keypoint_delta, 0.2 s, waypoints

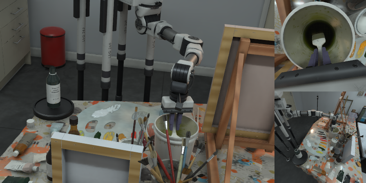R 204 801 1215, 1 100 -4, -99 0 -16, 15. Camera 1697, 4 48 88, 100 -8 0

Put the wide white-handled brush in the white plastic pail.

R501512496485499501514499505
